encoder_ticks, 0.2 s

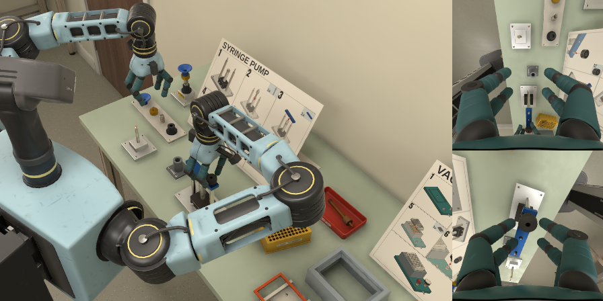R joints 107 43 -100 117 -77 81 73, 405 -103 167, 0 9 -100, -100 2 0, 35, tips 18 -26 131, 19 25 131, -19 24 131, -19 -24 131. L joints 114 35 -100 89 -71 96 33, 497 149 251, 0 3 -100, 94 -35 -1, 49, tips 19 33 131, 19 -33 131, -19 -33 131, -19 33 131. Torso joints 756. Base. Camera -255 -612 1069, 59 40 -70, 56 -83 0
3263,2537,911,3376,1171,2973,2883,35,18,-26,131,19,25,131,-19,24,131,-19,-24,131,3349,2445,911,3066,1235,3135,2423,49,19,33,131,19,-33,131,-19,-33,131,-19,33,131,756,0,0,2048

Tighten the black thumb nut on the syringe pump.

3248,2537,927,3373,1194,3004,2462,34,18,-26,131,19,25,131,-19,25,131,-19,-25,131,3350,2445,911,3065,1235,3137,2423,50,19,33,131,19,-33,131,-19,-34,131,-19,34,131,755,0,0,2048
